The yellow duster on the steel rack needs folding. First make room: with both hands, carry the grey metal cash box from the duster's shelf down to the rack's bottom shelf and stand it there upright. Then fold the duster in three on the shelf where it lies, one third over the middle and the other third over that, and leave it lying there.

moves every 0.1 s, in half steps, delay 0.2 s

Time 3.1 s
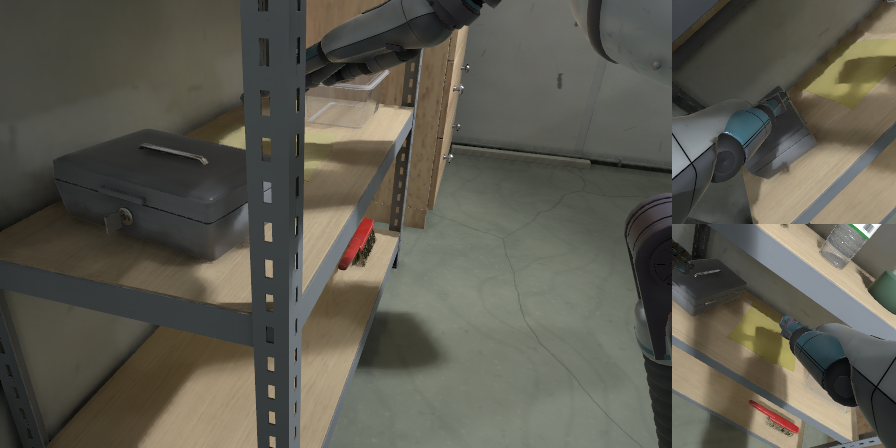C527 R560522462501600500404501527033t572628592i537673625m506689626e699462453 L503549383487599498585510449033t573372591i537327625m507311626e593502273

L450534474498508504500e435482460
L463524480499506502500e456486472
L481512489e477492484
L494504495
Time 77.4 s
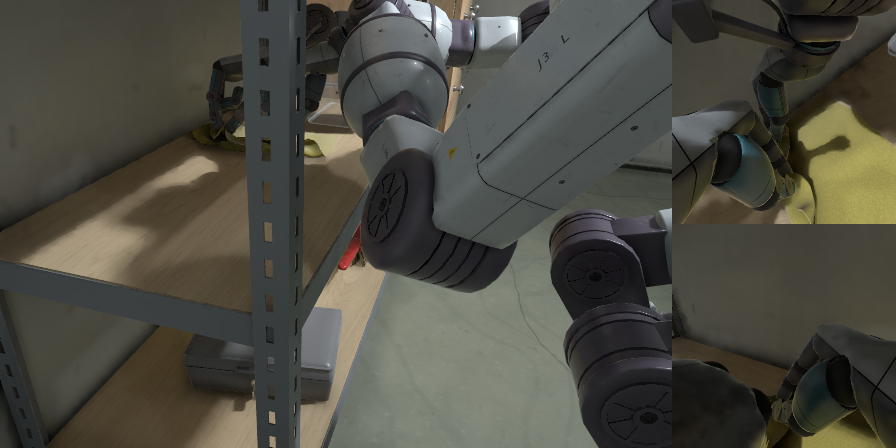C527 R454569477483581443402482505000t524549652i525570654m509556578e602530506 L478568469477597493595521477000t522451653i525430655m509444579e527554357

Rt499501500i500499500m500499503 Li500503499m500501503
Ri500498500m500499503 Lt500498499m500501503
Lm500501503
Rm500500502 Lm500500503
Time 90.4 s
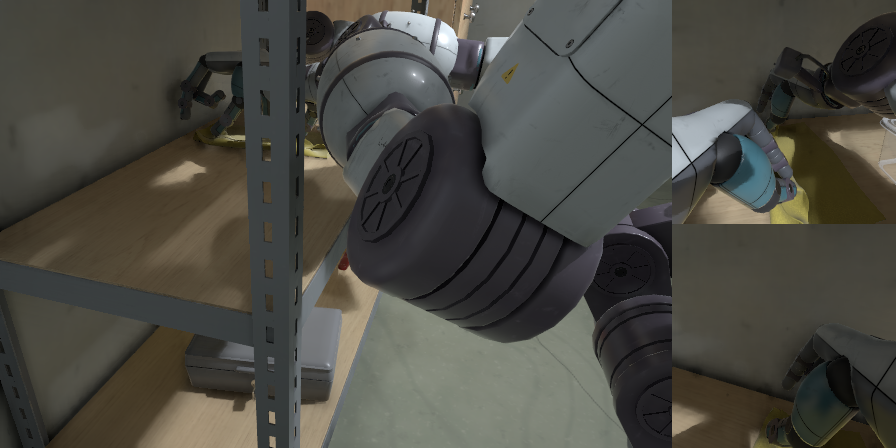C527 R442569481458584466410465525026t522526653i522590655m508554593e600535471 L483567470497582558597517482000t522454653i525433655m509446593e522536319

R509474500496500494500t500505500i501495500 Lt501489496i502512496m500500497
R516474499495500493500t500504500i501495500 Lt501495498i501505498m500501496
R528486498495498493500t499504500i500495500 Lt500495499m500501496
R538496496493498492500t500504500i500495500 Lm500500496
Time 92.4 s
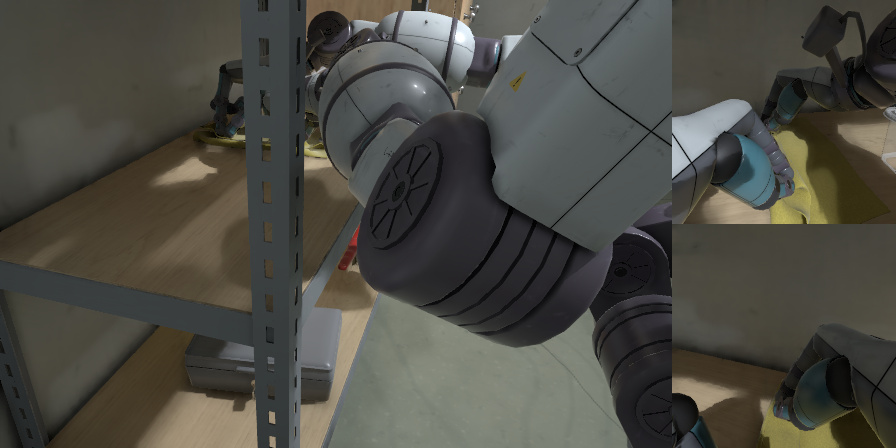C527 R454572479467584457406476525000t521551653i525565655m509554589e607534473 L483572470497582558597516481000t521450652i527436655m509445585e524537320

R501502498m500500496 L501504498t505473489m500500496
R500504496m500500496 L502504496499500502500m500499497
R496504489498500499500m500500496 L503504488497500501500
R494504484m500500497 L504502482495500502500i505528486
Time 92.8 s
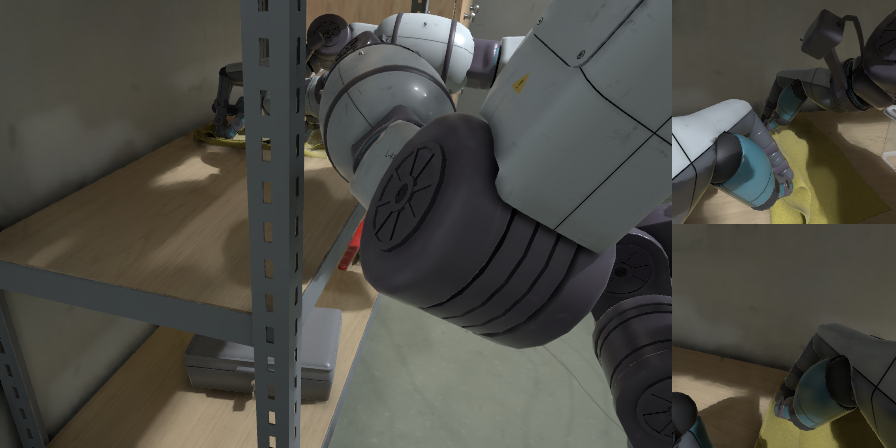C527 R454573478467584457406476526000t520552653i525565655m509555583e607534473 L483572470497582558597517482000t519449652i526437655m509445580e525537319

R493504481497498501500m500501497 L504502478493498501500
R494504480497498501500 L507502477493498501500
R494504480 L507502477493498501500
R493504477497500501500 L507502477493500501500
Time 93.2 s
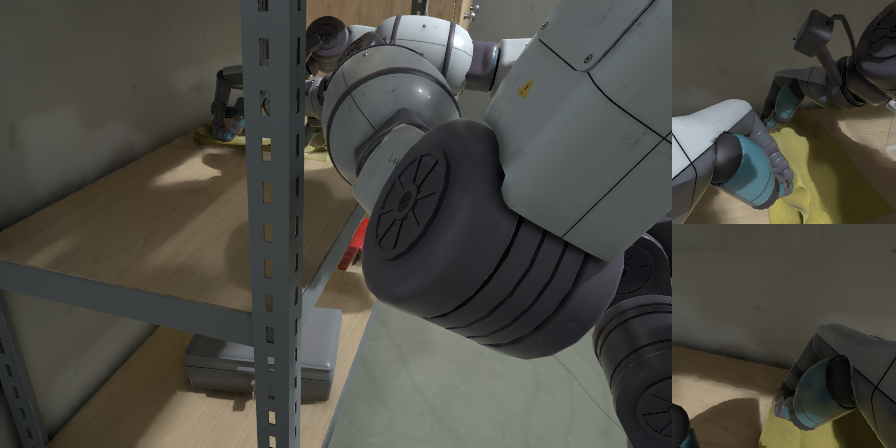C527 R453574476467584456406477525000t520552653i525565655m509555580e606535472 L484573467496583555597517481000t519449652i526437655m509444579e525538317

R493504477 L507502477493500501500
R493504479497498501500 L507502477493498501500
R494504480 L507502477493498501500
R494504480496500500500 L504504478493498501500i505528487
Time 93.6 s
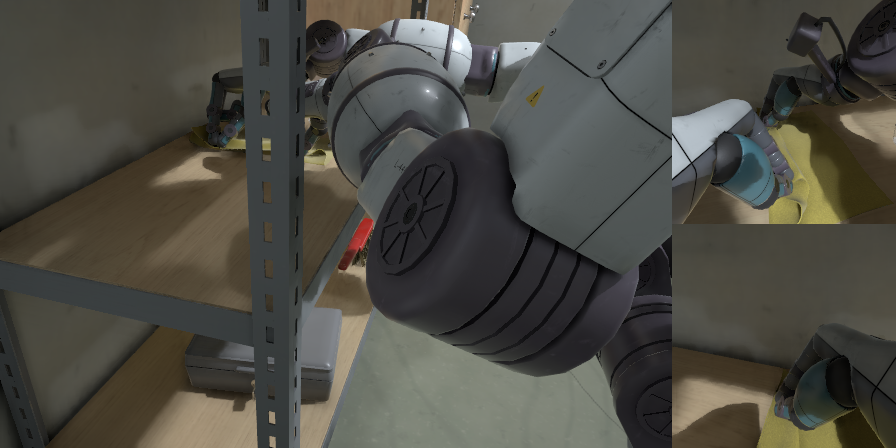C527 R452574471467583455406477525000t520552653i525565655m509556578e605536470 L485573462495586551597517481000t519449652i526437655m509444579e525538314

R494504480 L503502479493500501500
R496502485 L504502487
R497502492 L503504493497500501500
hold
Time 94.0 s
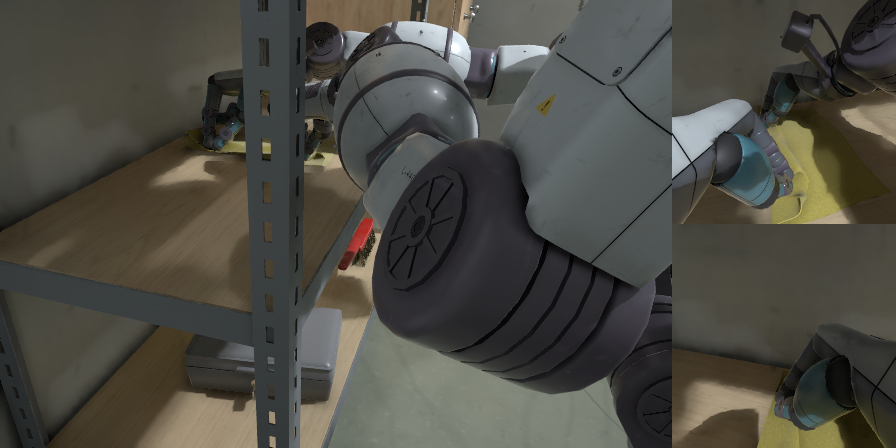C527 R450574466467582453406477526000t520552653i525565655m509556578e604537468 L487573457494588547597517481000t519449652i525437655m509444579e526539311

hold
hold
R501494503501500498500t504522491i504478490m500500501
R506486505502498496500t502498498i500503499m500499506
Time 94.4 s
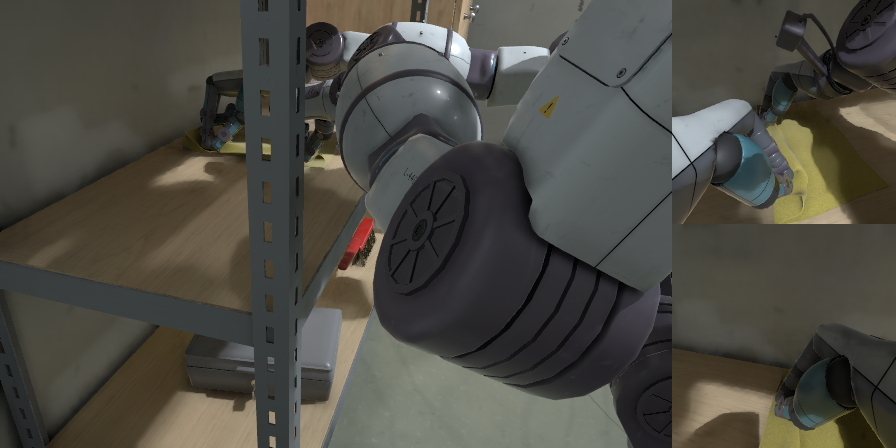C527 R450574466467582453406477526000t520552653i525565655m509556578e604537468 L487574456493588546597517481000t519449652i525437655m509444579e526539311

R513474511503498495500t502478501i497524501m500498510
R524470514503498493500t501464501i496533501m500500508
R539476521504498491500t500467501i497526500m500501508
R552488530505496489500t499479500i498519499m500500506
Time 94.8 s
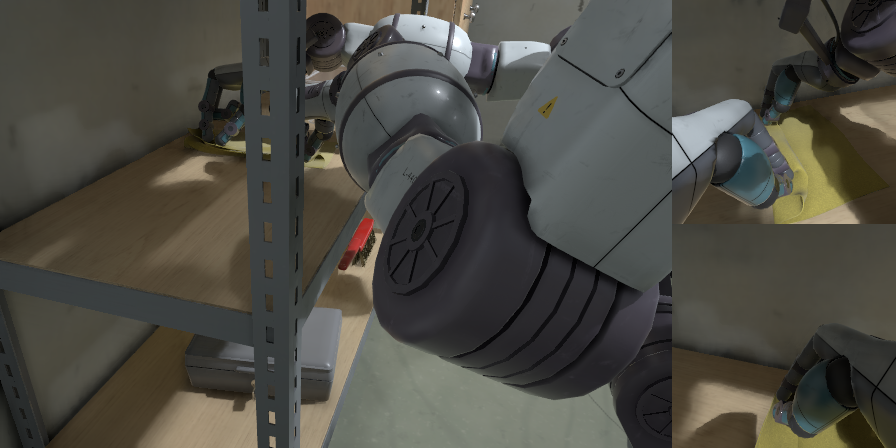C527 R453570468471584454405480524015t522534654i523585656m509554587e606536471 L487574456493589546597517481000t519449652i525437655m509444579e526539311

R560494533503496490500i499510499
R564496533503496490500
R564498533503496490500
R561498534503496490500
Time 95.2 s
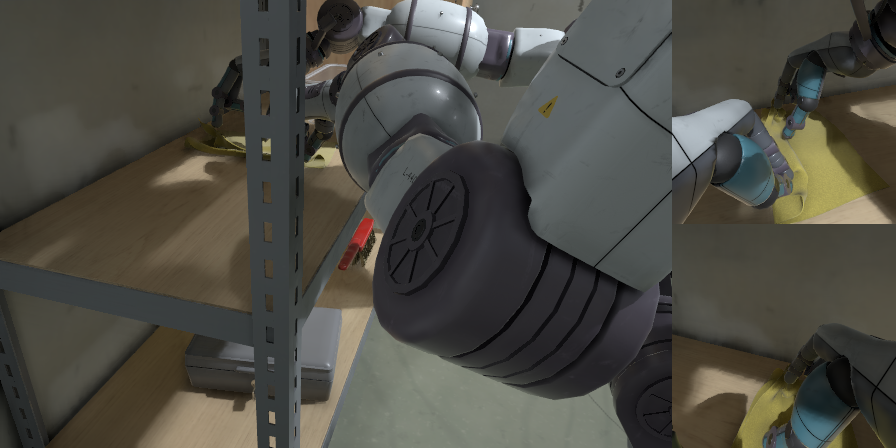C527 R463568473477587456404485522045t521513654i521603655m509554593e612532476 L487574456493589546597517481000t519449652i525437655m509444579e526539311

R554504526503496488500
R549508519503496488500
R540514515504498487500
R534518512502500486500
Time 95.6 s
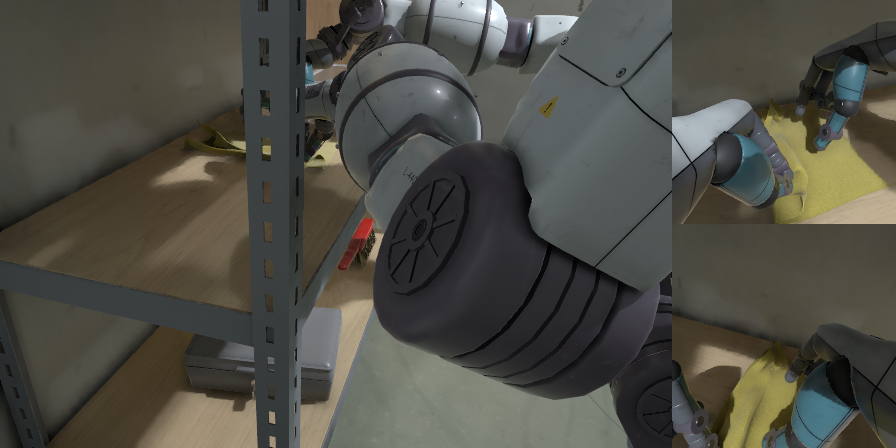C527 R476568479484589458402491519046t521513654i521604655m509554593e622527482 L487574456493589546597517481000t519449652i525437655m509444579e526539311

R523514507503500490500
R516510503502500492500
R508504502
hold
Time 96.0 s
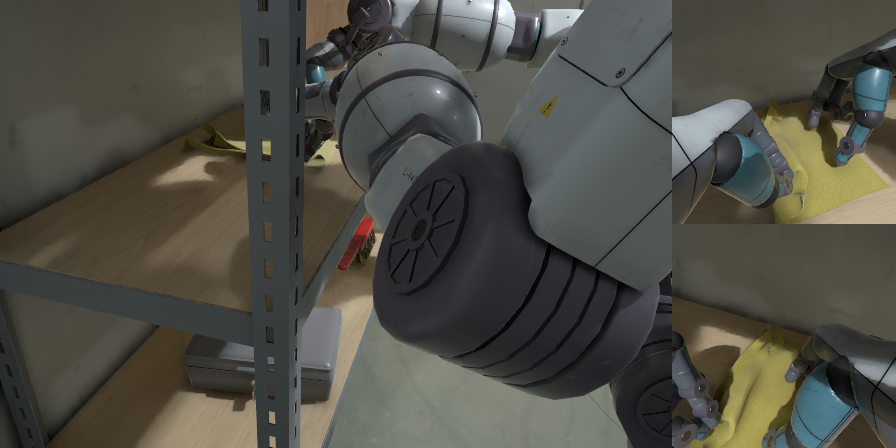C527 R483571482491591460402498519046t521513654i521604655m509554593e626524485 L487574456493589546597517481000t519449652i525437655m509444579e526539311

hold
R500502500
R500508500
R500514500 L500502500
